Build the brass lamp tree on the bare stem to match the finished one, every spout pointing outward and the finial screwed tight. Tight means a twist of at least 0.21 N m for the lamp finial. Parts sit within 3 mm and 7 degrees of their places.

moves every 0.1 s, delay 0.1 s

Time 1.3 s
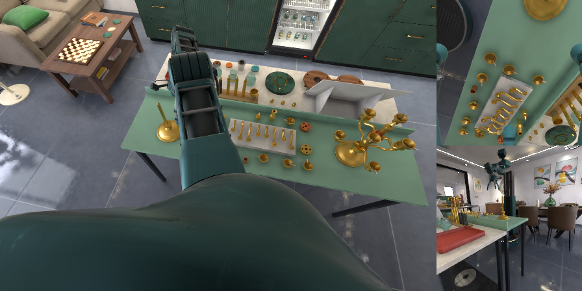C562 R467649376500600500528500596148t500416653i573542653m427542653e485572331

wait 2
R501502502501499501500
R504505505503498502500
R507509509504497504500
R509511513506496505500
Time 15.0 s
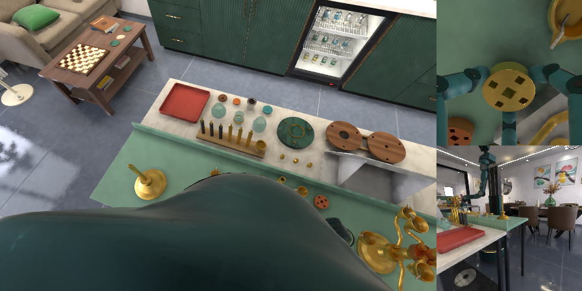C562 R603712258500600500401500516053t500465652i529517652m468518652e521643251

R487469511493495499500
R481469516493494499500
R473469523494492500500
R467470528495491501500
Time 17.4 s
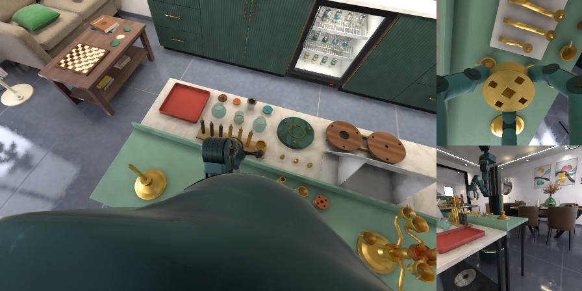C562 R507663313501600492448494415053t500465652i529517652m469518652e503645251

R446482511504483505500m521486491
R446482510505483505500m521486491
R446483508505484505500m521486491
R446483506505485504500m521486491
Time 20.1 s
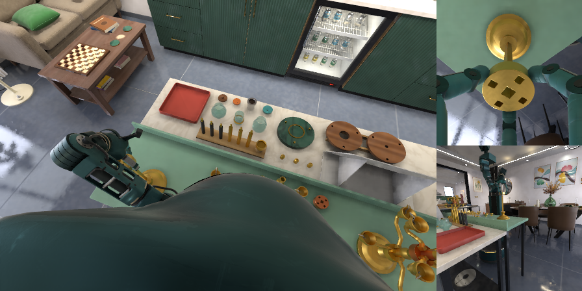C562 R420651315500600500501500400053t500465652i529517652m469518652e466633270

Rm520485492
Rm520485492
Rm520485491
R500500500m520485492
R500501500m520485492
R501503500499499500500m520485492
R501503500m520485492
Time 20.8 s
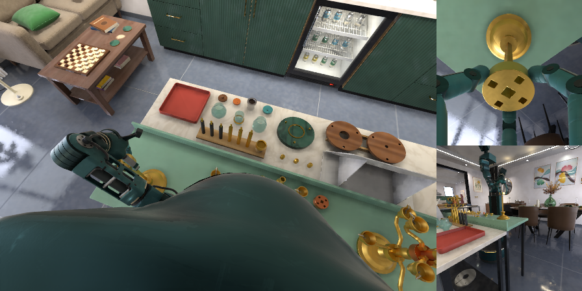C562 R420652315500600500501500400053t500465652i529517652m469518652e466633270

R500504500m520485492
R500504500m520485492
R500504500m520485492
R501504499m520485492
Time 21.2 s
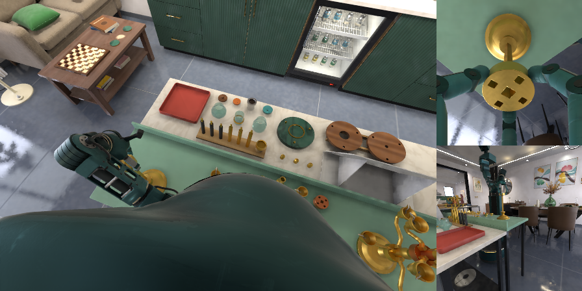C562 R420654315500600499502499400053t500465652i529517652m469518652e467634270

R501504499m520485492
R500504499m520485492
R500503500m520485492
R500503500m520485492
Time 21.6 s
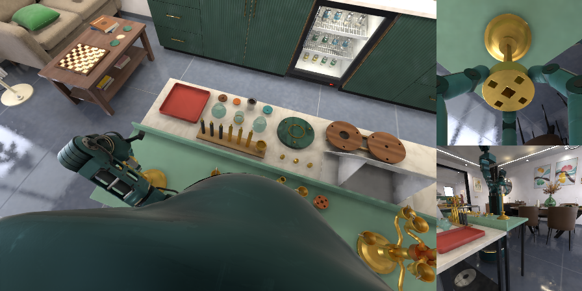C562 R420656315500600499502499400053t500465652i529517652m469518652e468634269

R500503500m520485492
R501503499m520485492
R501502499m520484492
Rm520484491
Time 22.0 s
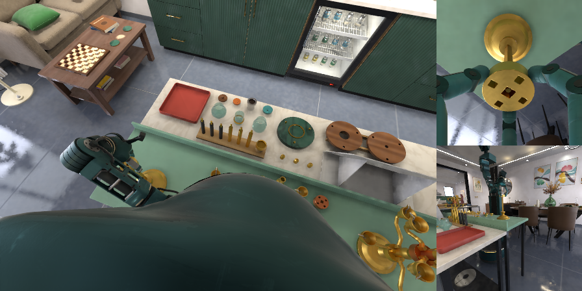C562 R420658315499600499502499400053t500465652i529517652m469518652e469635269

Rm520484491
Rm520484491
Rm520484492
R501500499m520484492
R501503499m520484491
R501506499m520484491
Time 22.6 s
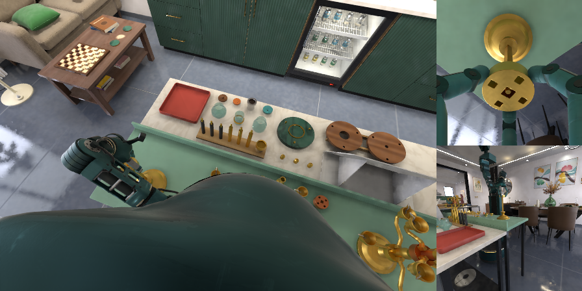C562 R420659315499600499502499400053t500465652i529517652m469518652e469635269

R501508499m519484491
R501508499m519484491
R501509499m519484491
R501509499m519484492
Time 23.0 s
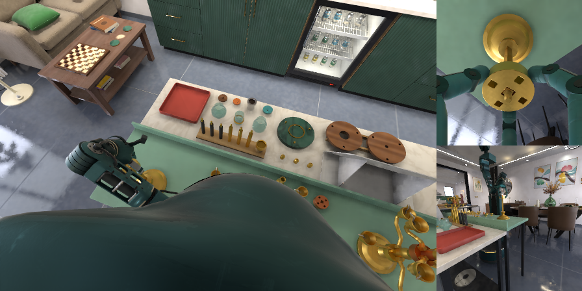C562 R420662315500600499502499400053t500465652i529517652m469518652e470636268

R501509498m519484492
R501509498m519484492
R501510499m519484491
R501510499m519484491
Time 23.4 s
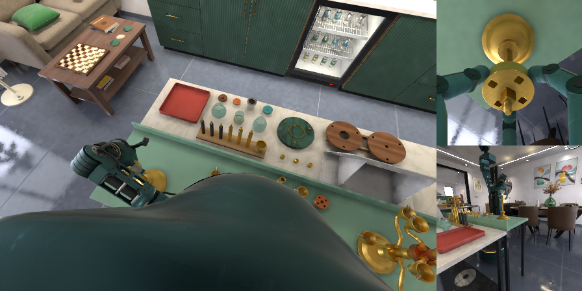C562 R420667315499600499502499400053t500465652i529517652m469518652e472637267

R501510499m519484491
R501509499m519484491
R501509499m519484491
R501507499m519484491
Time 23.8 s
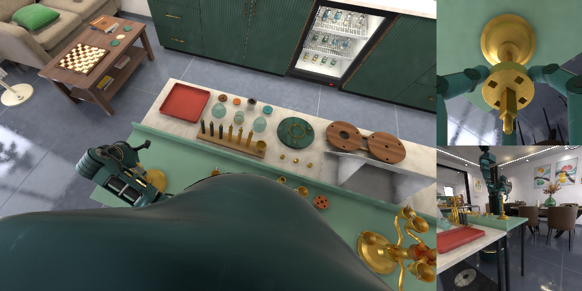C562 R420671315500600499502499400053t500465652i529517652m469518652e473637266

R501506499m519484491
R501504499m519484491
Rm519483491
Rm519483491
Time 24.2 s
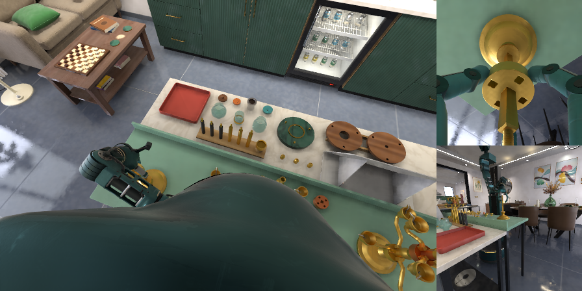C562 R420674315500600499502499400053t500465652i529517652m469518652e474638266

Rm519483491
Rm519483491
Rt500485501i499500500m501500500
hold
Rt500485501
Rt500485500
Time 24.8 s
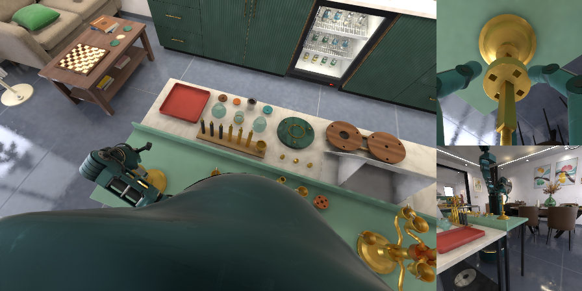C562 R420674315500600499502499400061t500453653i529517652m469518653e474638266

R500501501t500485499
Rt500485498
Rt500488499
R500500499t500492499
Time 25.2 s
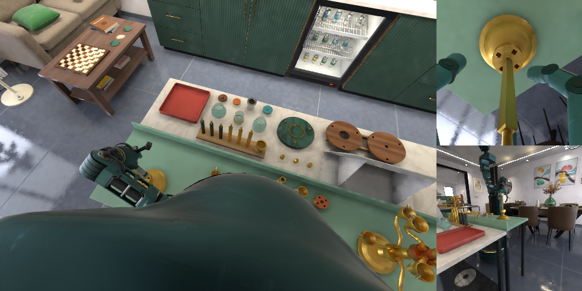C562 R420674315500600499502499400074t500433652i529516652m469518652e474638266

Rt500494500
Rt500495500
Rt500496500
Rt500495500
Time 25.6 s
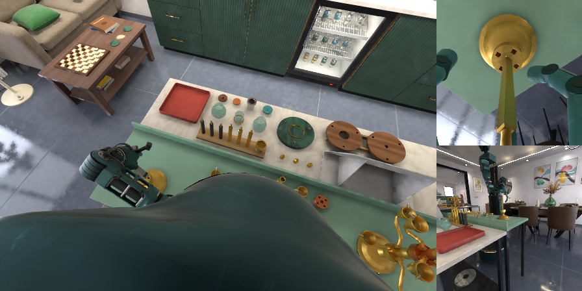C562 R420674315499600499502499400078t500426652i529516652m469518652e474638266

Rt500495500
Rt500495499
R500499500t500511501i498499500m502499500
R500493500t500522501i493496500m507496500
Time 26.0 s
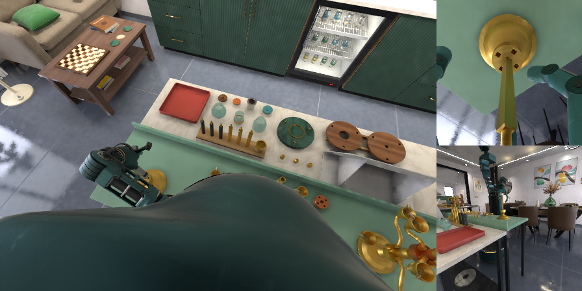C562 R420674315499600499502499400082t500421652i528516652m469518652e474638266

R500486500t500524500i491495500m510494500
R500479500t500518500i496498500m509495500
R499474500t500513500i496498500m505497500
R499469499t500512500m503498500
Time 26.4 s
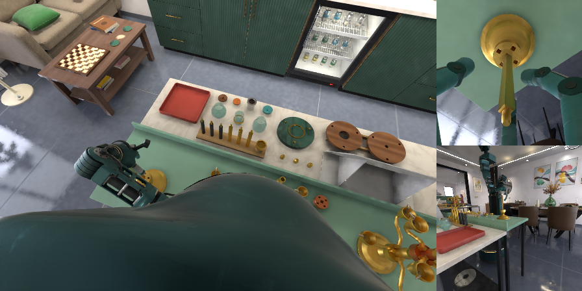C562 R420667315499600499502499400051t500448653i521512652m479512653e472637267

R500466499501500501500t500512500
R508465501502500505500t500512500
R517467503503500510500t500512500
R533476506502503510500t500512500
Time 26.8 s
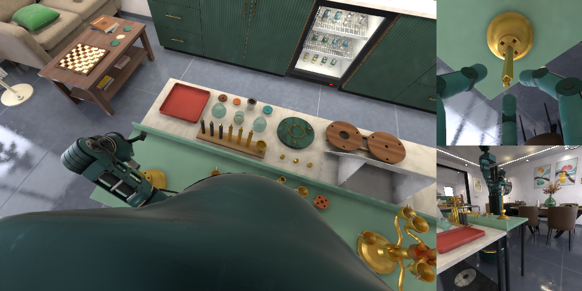C562 R421653315494600501502501400037t500464653i519511652m481511653e470635269

R546484508501505507500t500512500
R554494507500508504500t500503499i495497498m505497498
R555502506500509501500t500502500i499500500m499500500
R555507505499510499500t500503500i501501500m499501500
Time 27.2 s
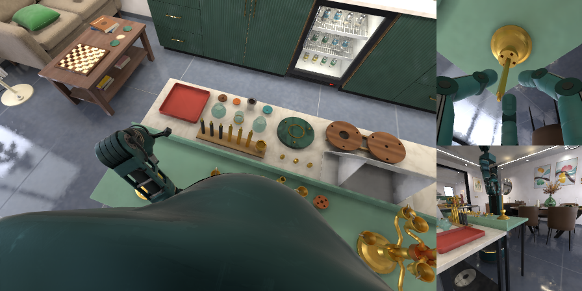C562 R439648317484599504493503400027t500474652i517510652m483510652e479639268

R554509504498511498500
R553511503497513498500t500502500
R552512502497514497500
R552512499497515497500
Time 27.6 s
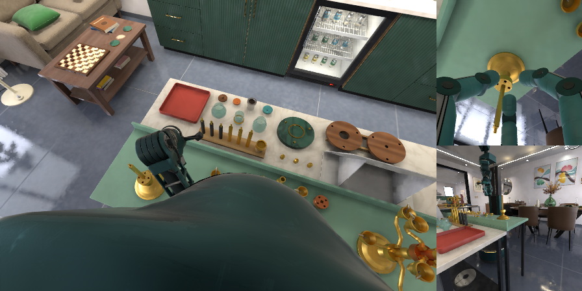C562 R462652319486599503477500403028t500478652i519511652m481511652e491643264

R552512497497515497500
R552513495497516497500
R552513494497517497500
R552513493497518497500
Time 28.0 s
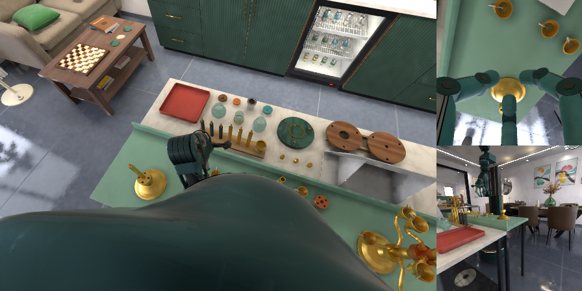C562 R483657318490600501456497410028t500478652i519511652m481511652e499644258

R551512493497518497500
R549512492497518497500
R547512490497519497500
R546511489498519497500
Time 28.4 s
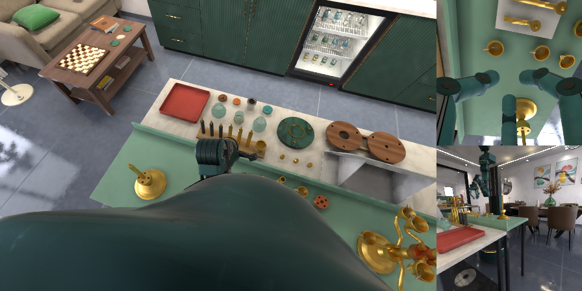C562 R504662314493600499434494425028t500478652i519511652m481511652e502645251

R546511488498519497500
R546510487498518498500
R546510486498518498500
R545510484499519497500
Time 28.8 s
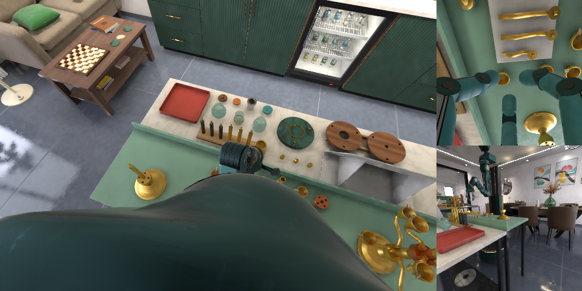C562 R523666309494600497417494445028t500478652i519511652m481511652e503645247

R544511482499519497500
R543511480499519497500
R543511480500518497500
R544511478500518497500
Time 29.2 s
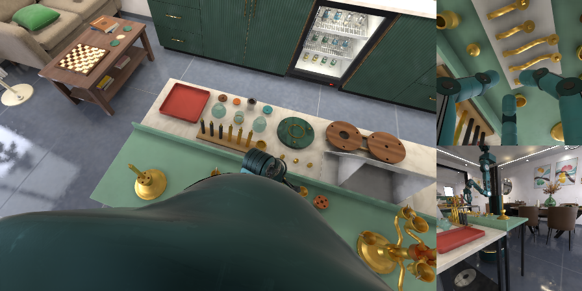C562 R541671301496600497405495470028t500478652i519511652m481511652e502645246

R546512476500519498500
R547514476501519498500
R546517476501518498500
R544519475502517498500
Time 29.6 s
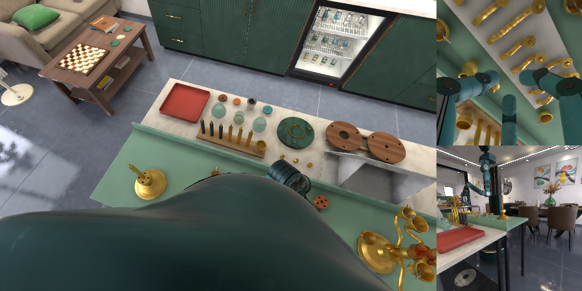C562 R560676291497600500400497496028t500478652i519511652m481511652e502645247

R542520474503516498500
R539524474504515499500
R536528476505514500500
R530531479507512502500
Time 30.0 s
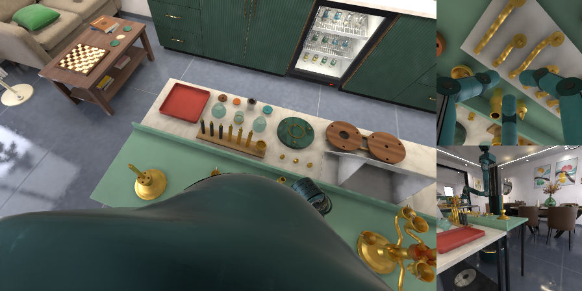C562 R576686281497600505402496518028t500478652i519511652m481511652e505645249

R523531484508510502500
R514528490508508502500
R507524495507506502500
R502519499504503502500
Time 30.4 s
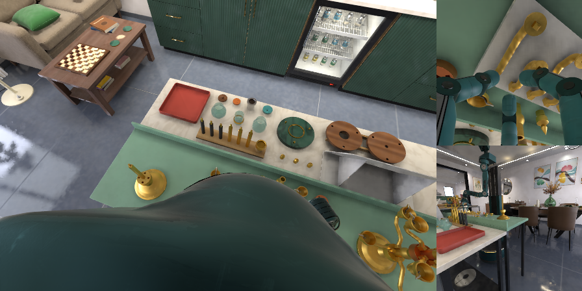C562 R584698275494598517405489531028t500478652i519511652m481511652e508645250

R501514501
R500507501
hold
hold
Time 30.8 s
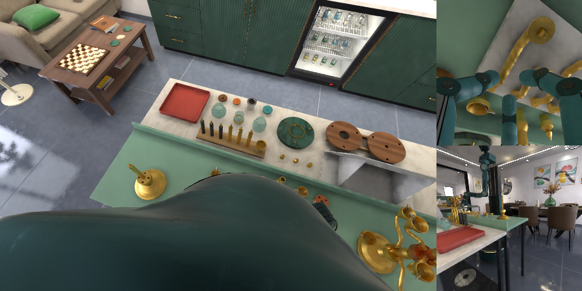C562 R585702275493598519406487532028t500478652i519511652m481511652e509645250

R500500500
R500501500
R500503500
R500506500501501500500
R501509500
